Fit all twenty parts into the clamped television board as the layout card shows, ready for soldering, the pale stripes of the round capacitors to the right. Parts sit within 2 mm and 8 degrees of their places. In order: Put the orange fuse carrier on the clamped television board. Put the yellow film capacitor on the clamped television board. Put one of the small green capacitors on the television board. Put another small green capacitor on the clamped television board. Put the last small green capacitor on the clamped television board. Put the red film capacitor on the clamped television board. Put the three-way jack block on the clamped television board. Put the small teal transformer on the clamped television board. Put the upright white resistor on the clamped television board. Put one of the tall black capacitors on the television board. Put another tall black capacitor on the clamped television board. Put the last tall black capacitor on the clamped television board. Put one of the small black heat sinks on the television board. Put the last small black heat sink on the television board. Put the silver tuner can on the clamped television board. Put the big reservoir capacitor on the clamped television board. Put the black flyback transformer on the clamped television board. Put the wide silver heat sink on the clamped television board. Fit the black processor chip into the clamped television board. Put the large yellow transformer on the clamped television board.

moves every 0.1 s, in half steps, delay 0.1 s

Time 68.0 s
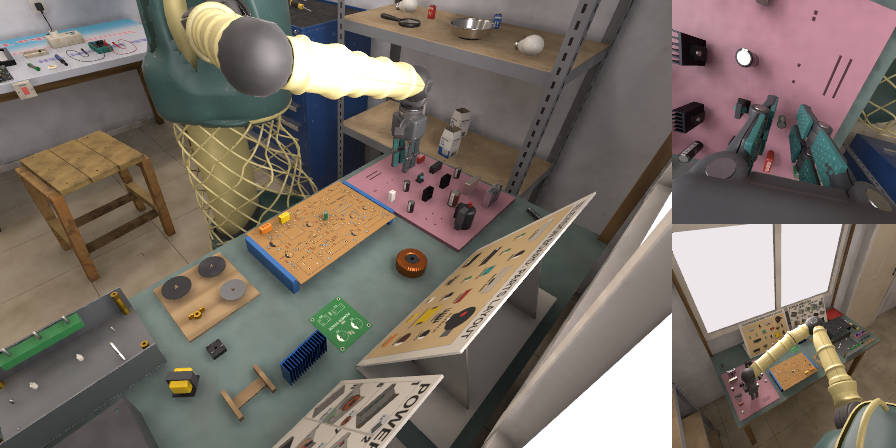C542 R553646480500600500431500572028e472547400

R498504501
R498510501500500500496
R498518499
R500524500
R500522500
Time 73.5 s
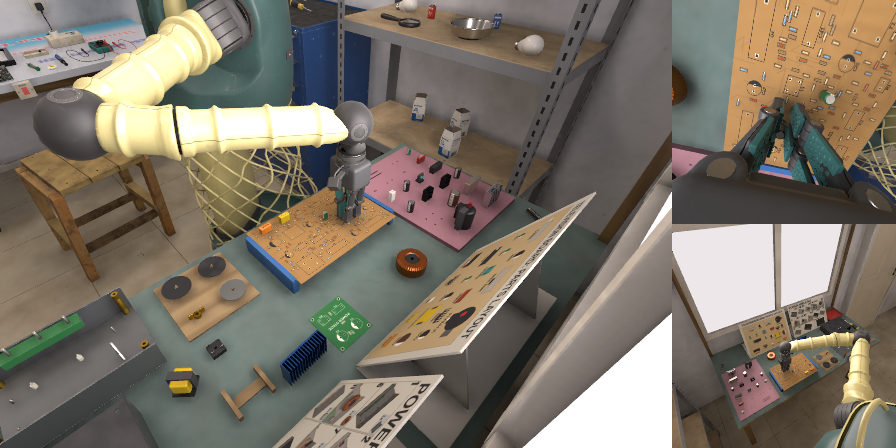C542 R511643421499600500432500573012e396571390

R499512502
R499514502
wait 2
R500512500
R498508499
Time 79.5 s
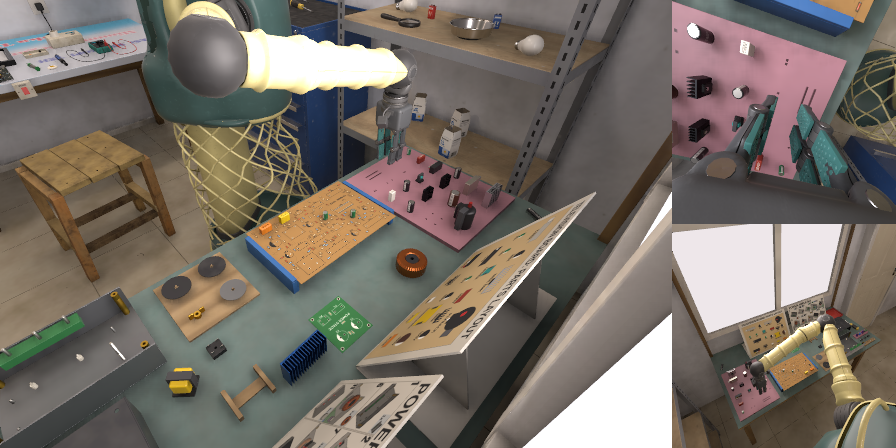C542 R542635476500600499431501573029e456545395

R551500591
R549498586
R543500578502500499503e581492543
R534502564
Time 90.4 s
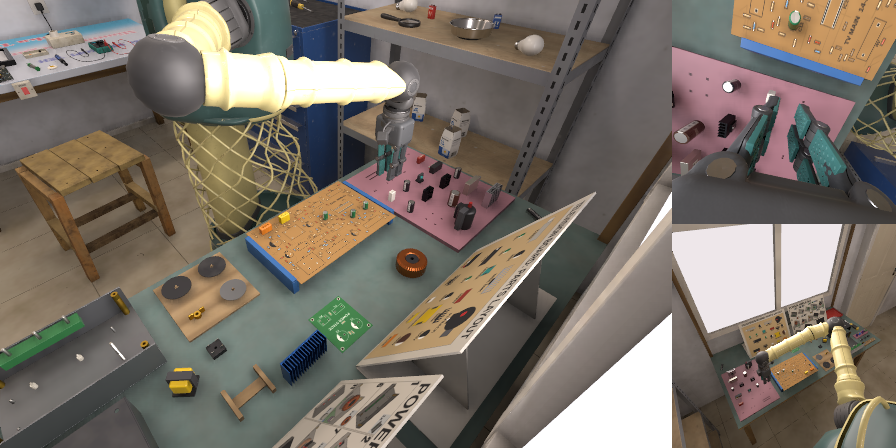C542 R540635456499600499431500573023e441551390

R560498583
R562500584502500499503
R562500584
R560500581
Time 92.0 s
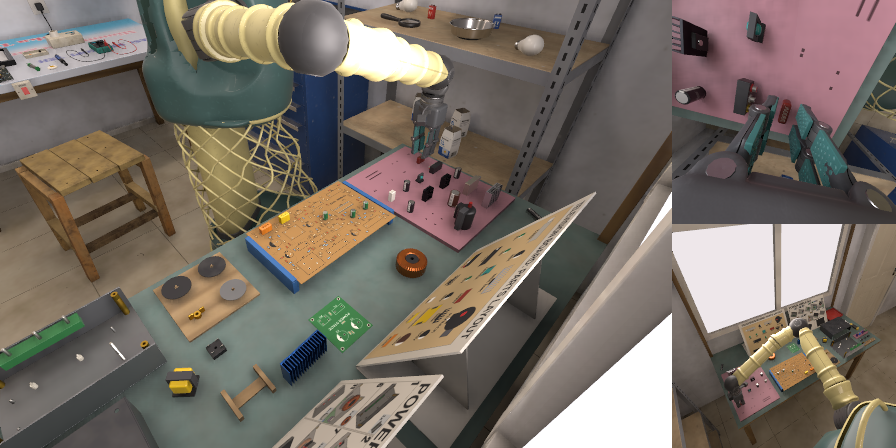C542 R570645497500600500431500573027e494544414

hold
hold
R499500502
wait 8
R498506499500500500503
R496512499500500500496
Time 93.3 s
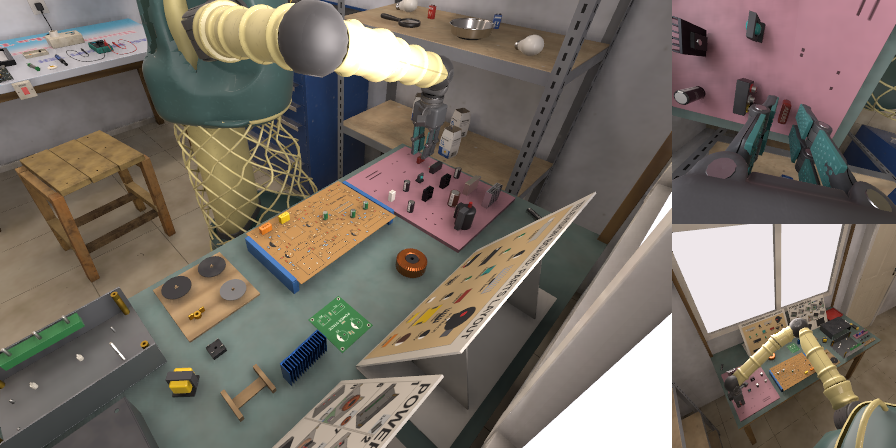C542 R570645497500600500431500573027e494545414

R496520499
R496526499500500500493
R498522499
R498514499
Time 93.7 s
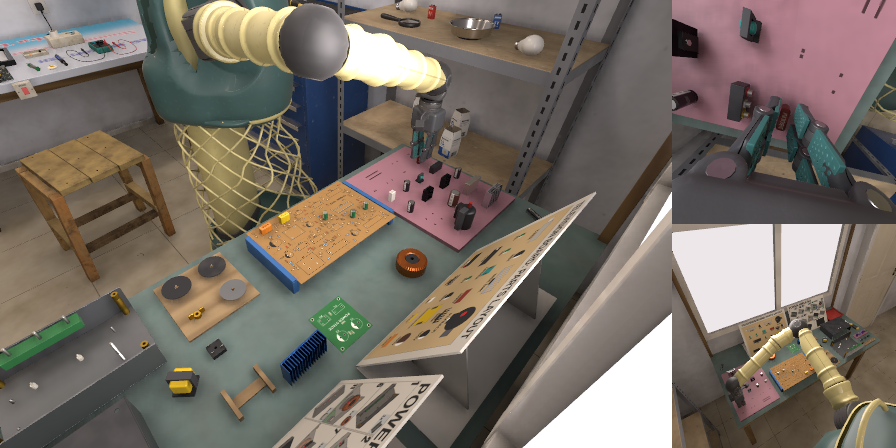C542 R569650496500600500431500573021e494546413

hold
R500502500
R500500500500500500487
hold
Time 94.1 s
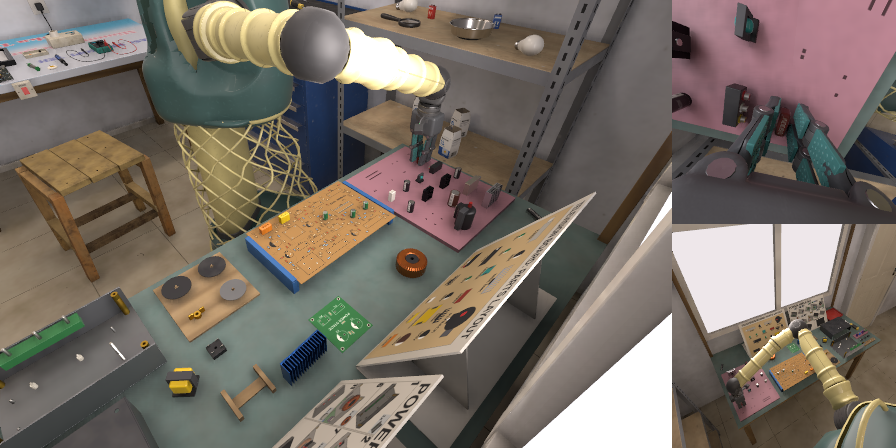C542 R569651496500600500431500573021e495547413

hold
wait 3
R499490502
R500480500
R500464500
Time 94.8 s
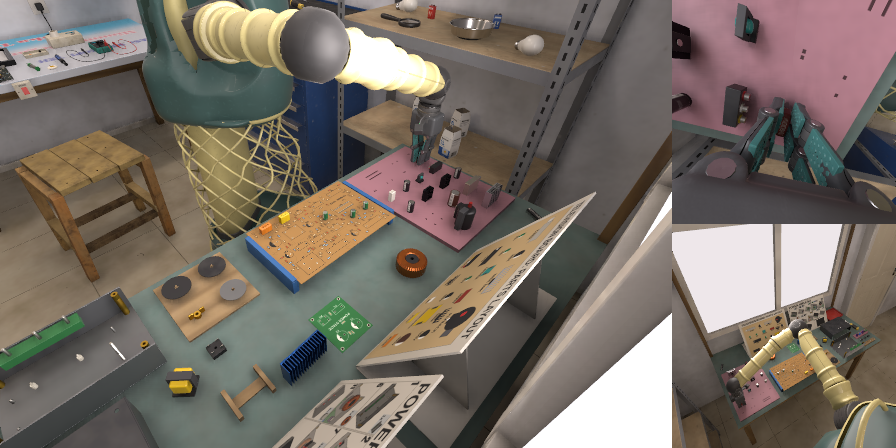C542 R569651496500600500431500573012e495547413

R498450499
R495442496
R490444491
R479458478e464490480
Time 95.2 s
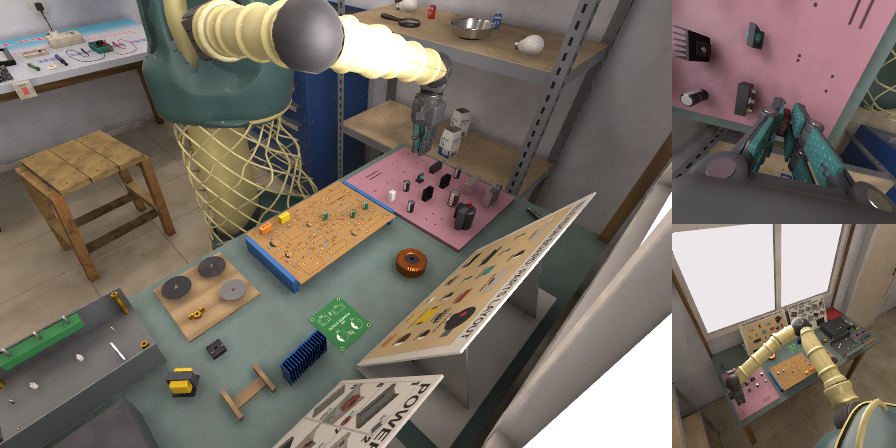C542 R568641495500600500431500573012e491542412

R467474464
R455488446
R446496433
R437498426
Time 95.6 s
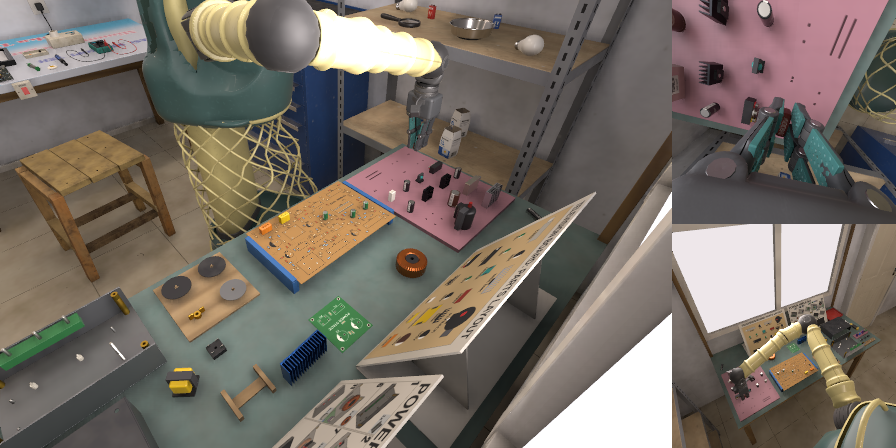C542 R562635488500600500431500573012e481541406

R432496423
R431496419e394526456
R433496419
R433500421
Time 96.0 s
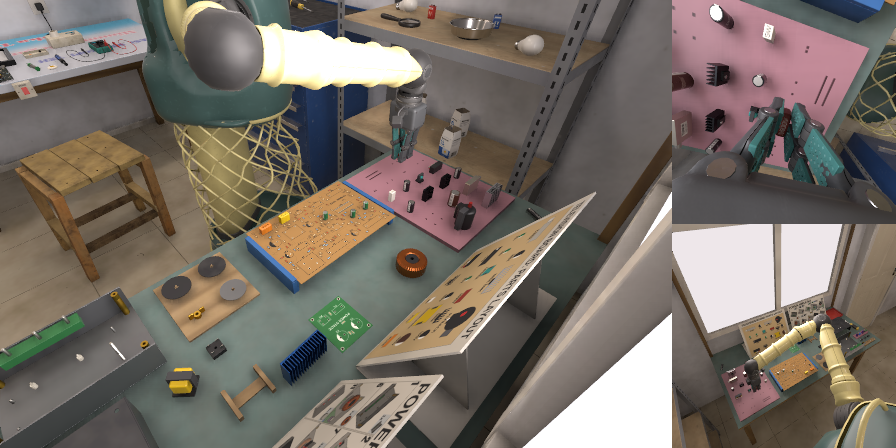C542 R548634471501600500431500573012e459545396

R432502423
R431502420
R431500419e384548484
R434498417
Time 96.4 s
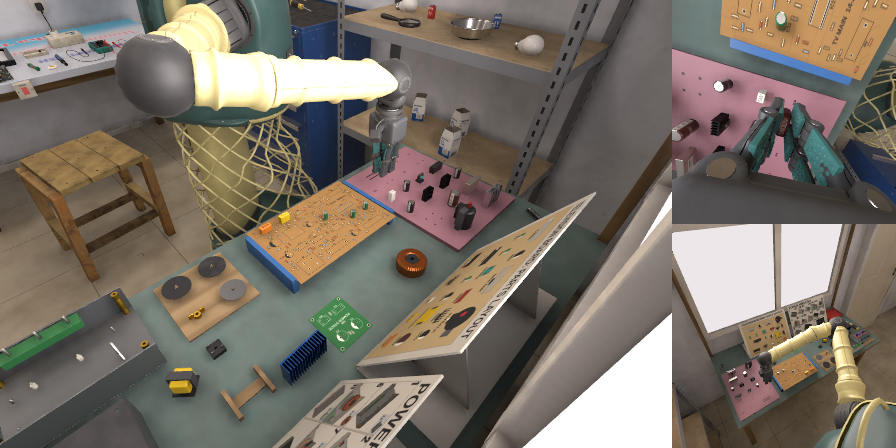C542 R533634454501600501431500573012e434552389

R436498418
R435498420
R433500419
R431500419
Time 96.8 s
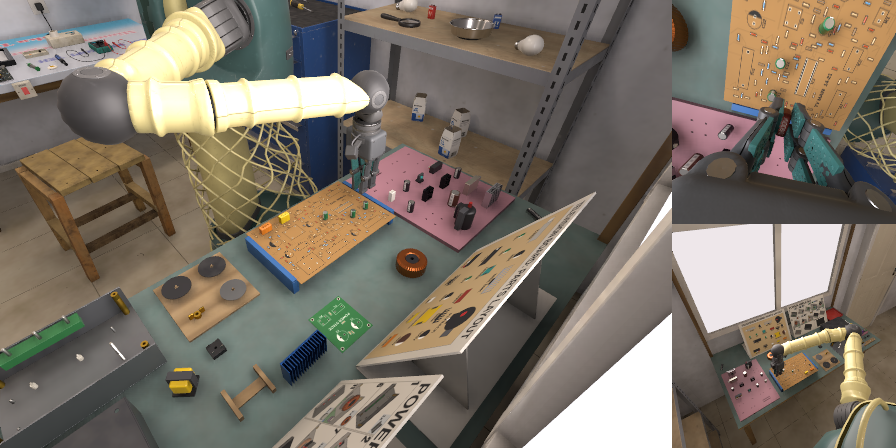C542 R519634436501600501431500573012e408563388

R433502419
R435500420
R439500423
R444500432
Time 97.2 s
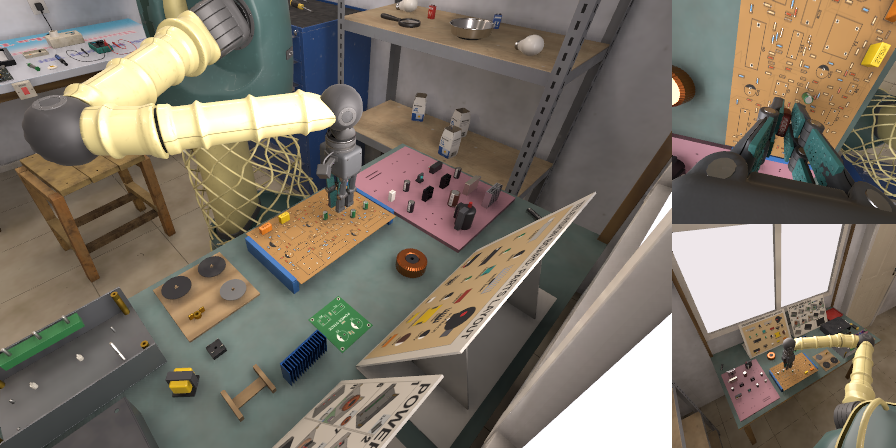C542 R504634418500600501431500573012e386576393

R453502445
R468504460
R479508471
R487518480
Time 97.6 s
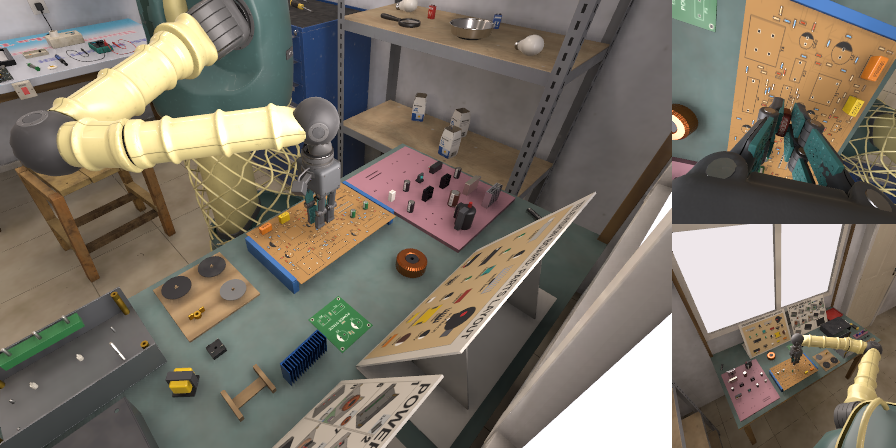C542 R494635406500600501431500573012e374584397

R491528487
R495526495
R498520499
R500512500
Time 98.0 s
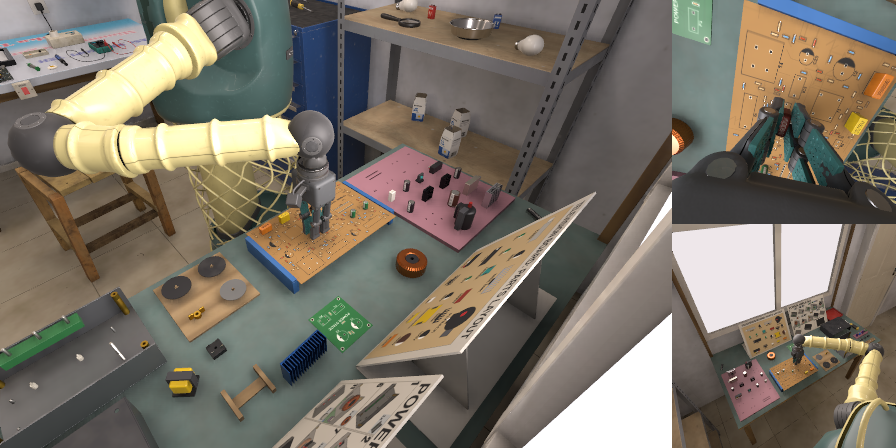C542 R492640403500600500431500573012e371585399

hold
hold
hold
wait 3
R501500504
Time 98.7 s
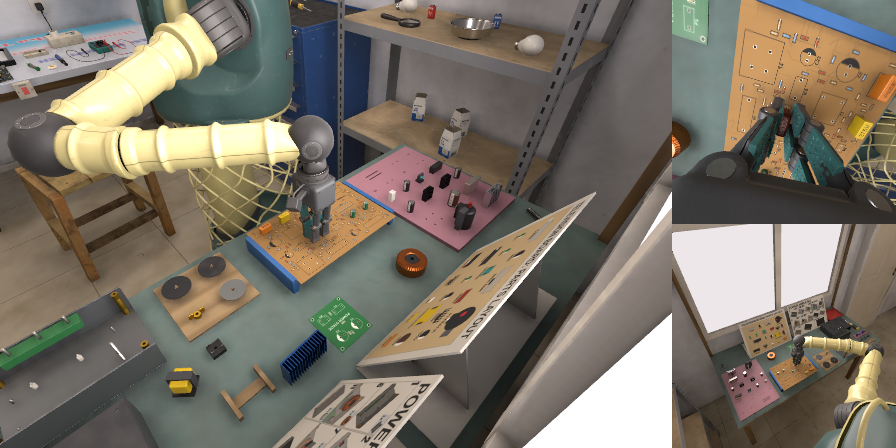C542 R492642402500600500431500573012e371585399

R501502504
hold
hold
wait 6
R499502502498500501500
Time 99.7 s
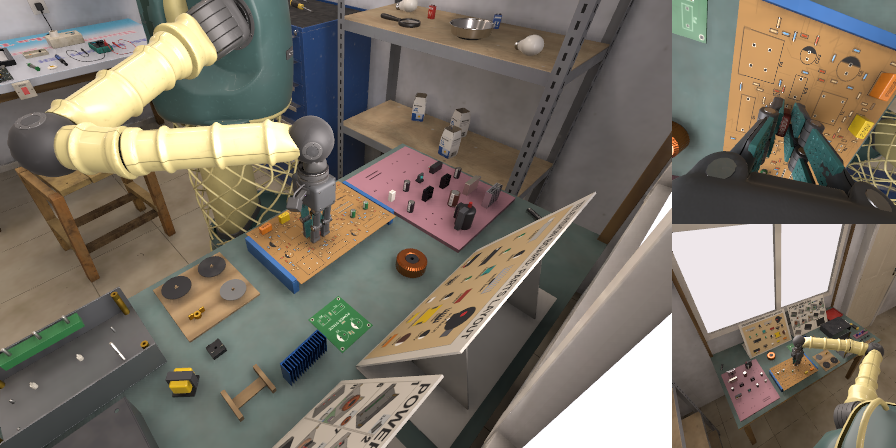C542 R492642403500600500431500573012e372585398

R498504501
R498504501
R498504501
R499506502
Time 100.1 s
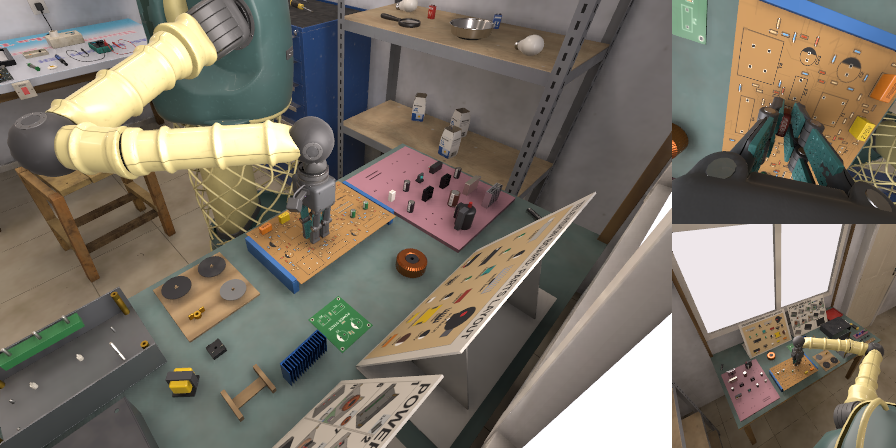C542 R492643403500600499431501573012e371585398

R499508502
R498510501
R498508499
hold
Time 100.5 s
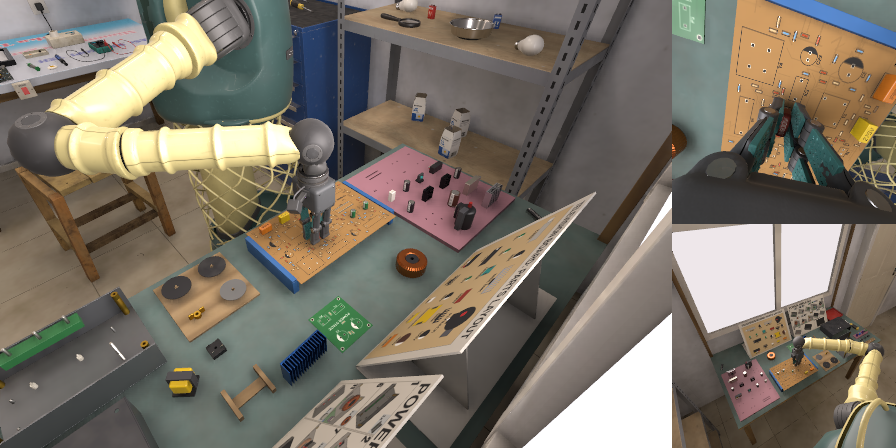C542 R492644403500600499431501572012e371585399

hold
R498504501500500500515
R498504501500500500509
hold
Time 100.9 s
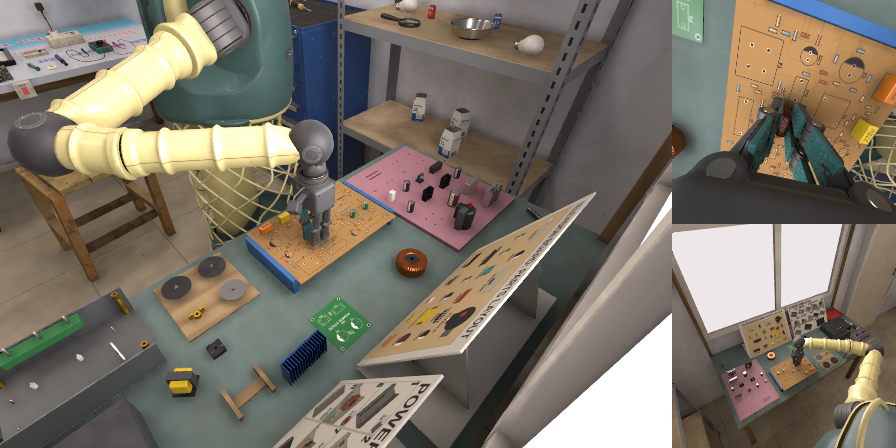C542 R491645403500600499431500572024e371585399

hold
hold
hold
R501490502
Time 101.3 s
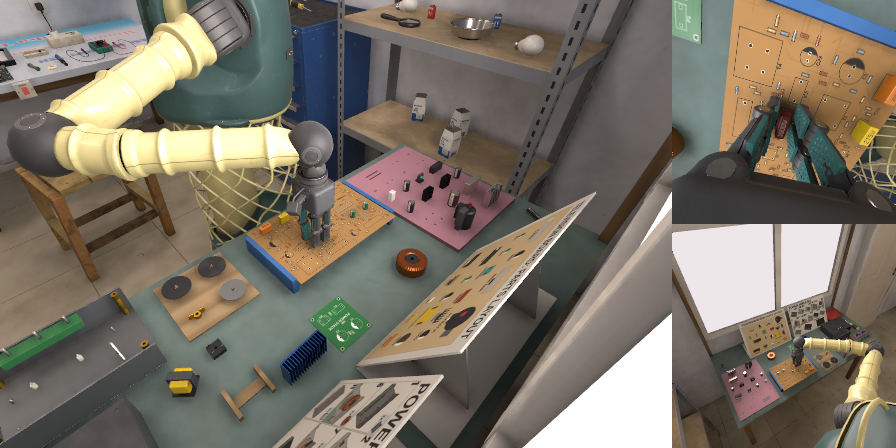C542 R491645403500600499431500572022e371585399

R502482501
R500474500
R499468502
R503466505
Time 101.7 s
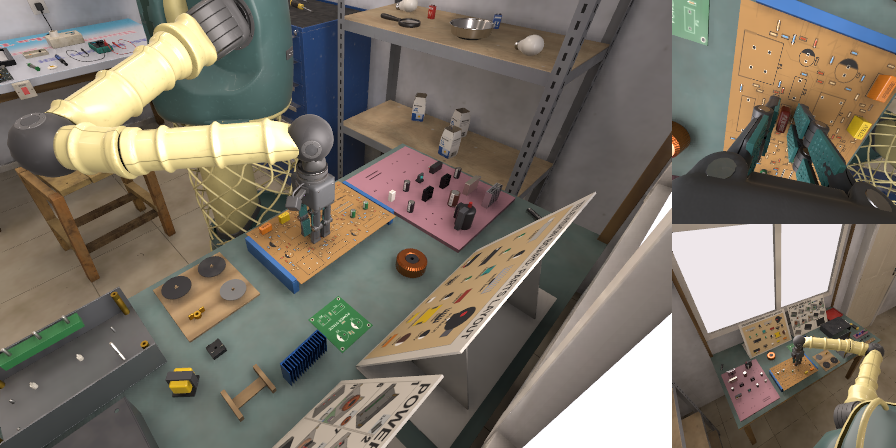C542 R491641403500600499431500572022e371585399

R507470506502500501504
R515478513502494501500
R525486522500486500500
R540492536499478502500
